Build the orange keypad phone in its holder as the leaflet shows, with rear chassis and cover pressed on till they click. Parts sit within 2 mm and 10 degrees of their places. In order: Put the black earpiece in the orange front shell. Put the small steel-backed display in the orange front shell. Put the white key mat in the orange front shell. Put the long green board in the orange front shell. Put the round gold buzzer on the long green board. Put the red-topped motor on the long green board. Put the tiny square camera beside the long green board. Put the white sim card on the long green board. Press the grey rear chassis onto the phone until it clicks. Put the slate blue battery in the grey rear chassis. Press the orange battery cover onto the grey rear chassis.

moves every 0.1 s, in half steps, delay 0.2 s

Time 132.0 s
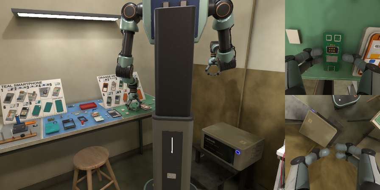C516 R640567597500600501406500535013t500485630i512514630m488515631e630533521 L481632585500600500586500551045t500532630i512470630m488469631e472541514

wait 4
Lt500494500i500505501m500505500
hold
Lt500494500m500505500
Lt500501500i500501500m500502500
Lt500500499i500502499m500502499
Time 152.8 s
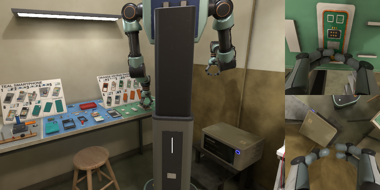C516 R641567597500600501406500535013t500485630i512514630m488515631e630533521 L506629590500600500586500551004t500513630i512496630m488488631e492542518

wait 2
Lt500499500m500502499
Lt500501500m500501500
Lt500502500i500498500m500498500
Lt500503500i500497500m500497500
Lt500504500i500493500m500495500
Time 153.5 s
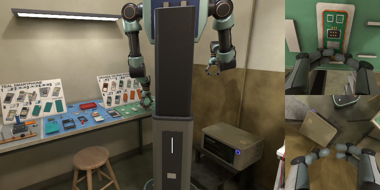C516 R641567597500600501406500535013t500485630i512514630m488515631e630533521 L506629590500600500586499551005t500513630i512496630m488488631e492542518

Lt500502500i500491500m500498500
hold
Lt500499500
L498498498
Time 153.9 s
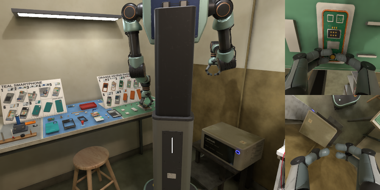C516 R641567597500600501406500535013t500485630i512514630m488515631e630533521 L507629590500600500586499551013t500517630i512490630m488484631e492542518

hold
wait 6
L500486498
L494476503
L476476518
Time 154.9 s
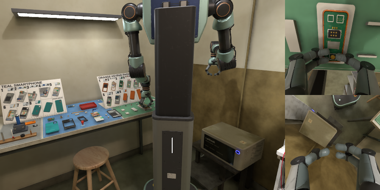C516 R641567597500600501406500535013t500485630i512514630m488515631e630533521 L506629590500600500586500551014t500516630i512485630m488485631e492542518

L453484536498498500500
L442492543
L440496544
L441500539
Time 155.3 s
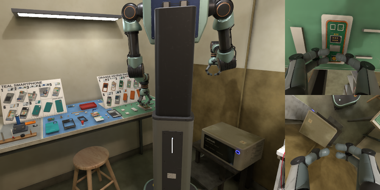C516 R641567596500600501406500535013t500485630i512514630m488515631e630533521 L502626593500600500586500551014t500516630i512485630m488485631e489542520

L439500538
L439498538
L439498538
L443498535
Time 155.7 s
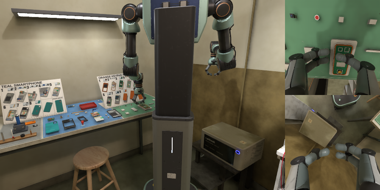C516 R640567597500600501406500535013t500485630i512514630m488515631e630533521 L491626601500600499585500552014t500516630i512485630m488485631e480540529

L449500534
L456504531
L465510526
L474512518
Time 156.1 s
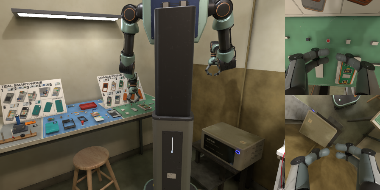C516 R640567597500600501406500535013t500485630i512514630m488515631e630533521 L478626610500600499585500552014t500516630i512485630m488485631e474537538

L483510511
L491504505
hold
hold
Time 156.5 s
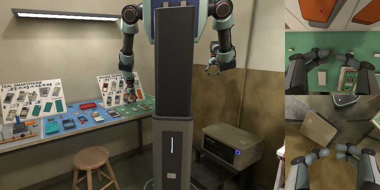C516 R640567597500600501406500535013t500485630i512514630m488515631e630533521 L473628614500600499586500552014t500516630i512485630m488485631e472534545

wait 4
L500500498
L501504496502502500500
L502508498
L501510496
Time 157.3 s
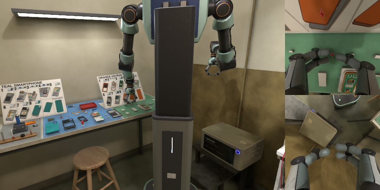C516 R641567597500600501406500535013t500485630i512514630m488515631e630533521 L472629615500600499586500552014t500516630i512485630m488485631e472534545

L502506498502500500500
L501506496
L502504498
L500502500
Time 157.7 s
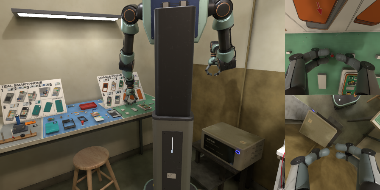C516 R641567597500600501406500535013t500485630i512514630m488515631e630533521 L472630615500600500586500551014t500516630i512485630m488485631e473534545

hold
hold
hold
hold
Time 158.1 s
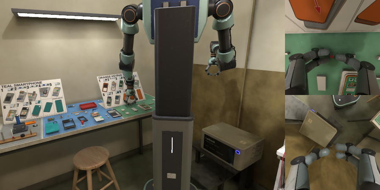C516 R640567597500600501406500535013t500485630i512514630m488515631e630533521 L472632615500600501586499551014t500516630i512485630m488485631e473534546

hold
hold
hold
L498498498
L496498499
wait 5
Lt500494500i500504501m500505500
hold
Li500505501m500505500
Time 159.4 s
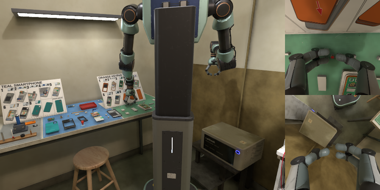C516 R641567597500600501406500535013t500485630i512514630m488515631e630533521 L472632615500600501586499551014t500516630i512485630m488485631e473534546

Lt500496500i500505500m500506500
Lt500497500i500506500m500505500
Lt500502499i500506499m500501499
Lt500499498i500501499m500502498
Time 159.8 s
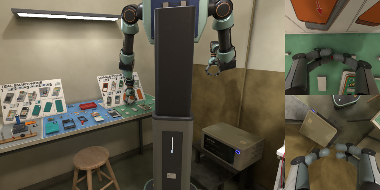C516 R640567597500600501406500535013t500485630i512514630m488515631e630533521 L472632615500600501586499551004t500510630i512490631m488489631e473534546

hold
Lt500497499i500500499m500503499
hold
hold
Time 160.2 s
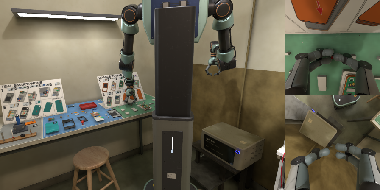C516 R641567597500600501406500535013t500485630i512514630m488515631e630533521 L472632615500600501586499551002t500511629i512494630m488491631e473534546

hold
hold
hold
hold
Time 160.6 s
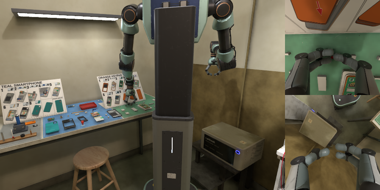C516 R640567597500600501406500535013t500485630i512514630m488515631e630533521 L472632615500600501586499551001t500510630i512494630m488491631e473534546

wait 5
L500492498
L499488496
L499484496
L500484498
L502482498
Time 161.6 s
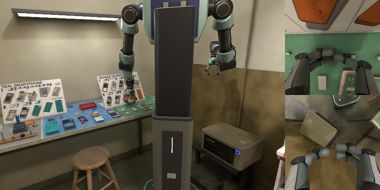C516 R641567597500600501406500535013t500485630i512514630m488515631e630533521 L472631615500600501586499551001t500510630i512494630m488491631e473534545

L502484498
L502488498
L500494498
hold
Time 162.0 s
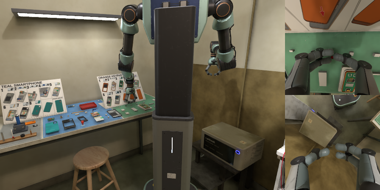C516 R640567597500600501406500535013t500485630i512514630m488515631e630533521 L472628614500600501586499551001t500511630i512494630m488491631e472535543

hold
hold
L511494494
L523490490
L539492488
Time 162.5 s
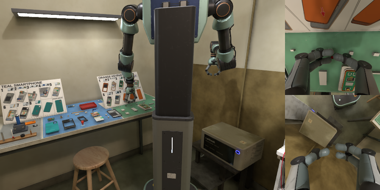C516 R640567597500600501406500535013t500485630i512514630m488515631e630533521 L472627614500600501586499551001t500511630i512494630m488491631e472535543

L549494488500498502500
L557496489
L557496489
L557498487
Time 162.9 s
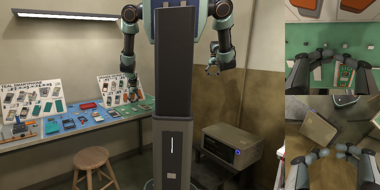C516 R640567597500600501406500535013t500485630i512514630m488515631e630533521 L479626613500600501586499551001t500510630i512494630m488491631e475537540

L556500485
L549504486
L541508490
L527508494
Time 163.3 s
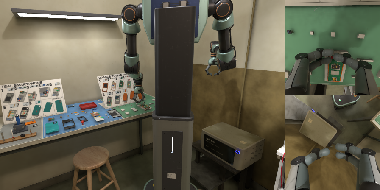C516 R641567597500600501406500535013t500485630i512514630m488515631e630533521 L492626610500600501586500552001t500510630i512494630m488491631e482538538

L519508495
L510506497
hold
hold
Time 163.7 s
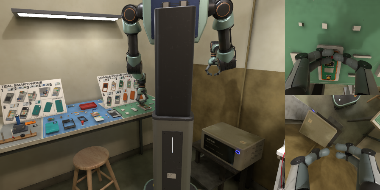C516 R641567597500600501406500535013t500485630i512514630m488515631e630533521 L497628609500600501586500552001t500510630i512494630m488491631e487538537

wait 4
L500502498
L499504496
hold
hold
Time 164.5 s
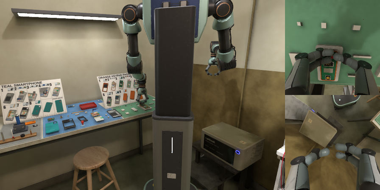C516 R641567597500600501406500535013t500485630i512514630m488515631e630533521 L498628609500600501586500552001t500510630i512494630m488491631e487538538

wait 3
L500502498
hold
L500502500
Lt500497498m500502500
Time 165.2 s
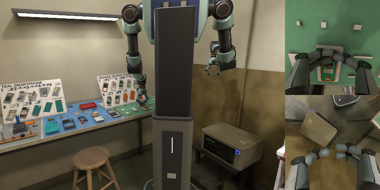C516 R641567597500600501406500535013t500485630i512514630m488515631e630533521 L498629609500600501586500552001t500510630i512494630m488491631e487538538

L500500498
hold
hold
L500500498t500499499m500501500
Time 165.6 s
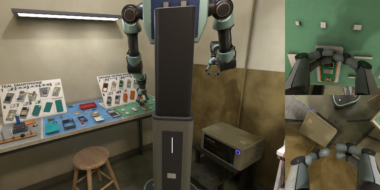C516 R641567597500600501406500535013t500485630i512514630m488515631e630533521 L498629609500600501586500552001t500510630i512494630m488491631e487538538

Lt500500501m500501500
Lt500502500i500498500m500498500
Lt500503500i500497500m500497500
Lt500505500i500495500m500495500
hold
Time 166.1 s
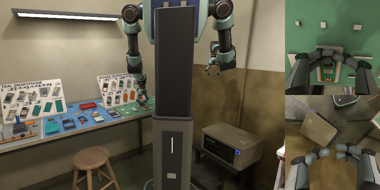C516 R641567597500600501406500535013t500485630i512514630m488515631e630533521 L498629609500600501586500552001t500511630i512494630m488491631e487538538

Lt500504501m500495501
hold
hold
Lm500497501
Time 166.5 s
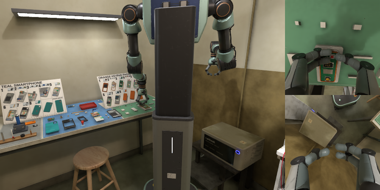C516 R641567597500600501406500535013t500485630i512514630m488515631e630533521 L498630609500600501586500552010t500515630i512490630m488487631e487538538

Lt500501500
hold
hold
Lt500499500
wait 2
L498488498m500499502
L494478499500502498500
L474476500500506498500i500498500m500501500
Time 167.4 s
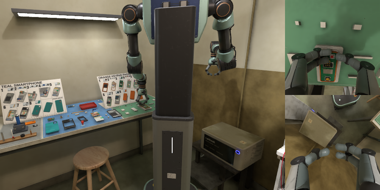C516 R641567597500600501406500535013t500485630i512514630m488515631e630533521 L498630609500600501586500552011t500516630i512489630m488485631e487538538

L449480498500510498500m500502499
L435486496500512500500i500497501
L433492496500512500500m500502499
L433498496500512500500t500499500
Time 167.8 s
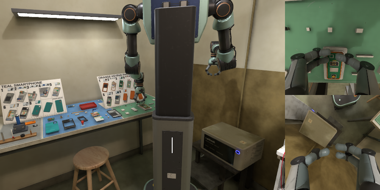C516 R641567597500600501406500535013t500485630i512514630m488515631e630533521 L493626609501600501587499549012t500515630i512488630m488485632e483539536

L435500496500512498500
L437500496500512500500
L437500496500512500500
L441500495500512500500
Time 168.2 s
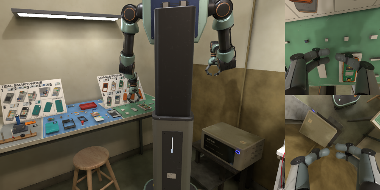C516 R641567597500600501406500535013t500485630i512514630m488515631e630533521 L478625608501600500592499540011t500515630i512486631m488486631e474538535

L441500497500512500500
L449504498500510500500
L462508500500506500500
L471514498500504500500
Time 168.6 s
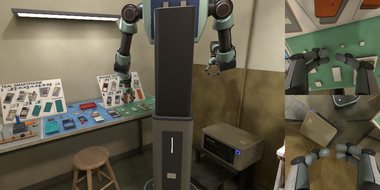C516 R641567597500600501406500535013t500485630i512514630m488515631e630533521 L467626608501600500595499533011t500514630i512486631m488486631e466536536

L482514499
L490508498
hold
hold
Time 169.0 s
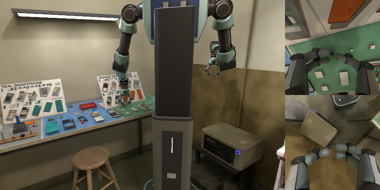C516 R640567597500600501406500535013t500485630i512514630m488515631e630533521 L460628608501600500596499529011t500514630i512486631m488486631e464535538

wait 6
L502498498
hold
hold
hold
L500502498500502500500
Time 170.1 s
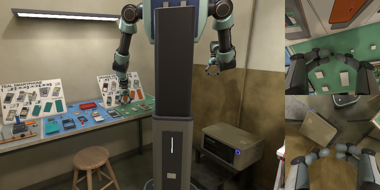C516 R640567597500600501406500535013t500485630i512514630m488515631e630533521 L460629608501600500596499529011t500514630i512486631m488486631e464535538

L502504498
L502508498
L500508500502500502500
L500508500
L502506498
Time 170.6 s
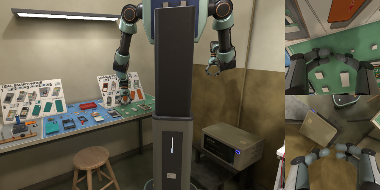C516 R640567597500600501406500535013t500485630i512514630m488515631e630533521 L460630607501600500596499529011t500514630i512486631m488486631e464535539

L502504498
L499502496
hold
hold
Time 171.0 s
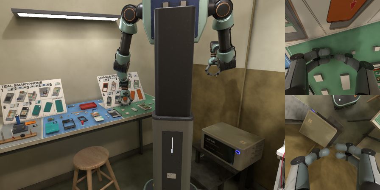C516 R640567597500600501406500535013t500485630i512514630m488515631e630533521 L460631608500600500596500529011t500514630i512486631m488486631e465535539

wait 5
Lt500495500i500505500m500505500
hold
Li500505500m500505500
Lt500496500i500505500m500506500
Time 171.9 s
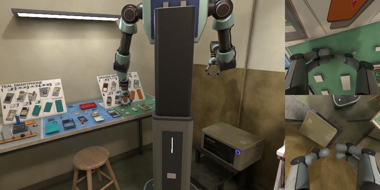C516 R640567597500600501406500535013t500485630i512514630m488515631e630533521 L460632607500600500596500529010t500514630i512487631m488487631e465535539

Lt500499500i500505500m500503500
Lt500500498i500501499m500502498
Lt500500498
Lt500497498i500501499m500503498
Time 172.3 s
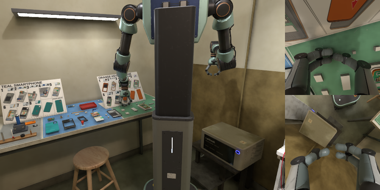C516 R640567597500600501406500535013t500485630i512514630m488515631e630533521 L460632607500600500596500529000t500509630i512493631m488492632e465535539

hold
Lt500497500
hold
hold
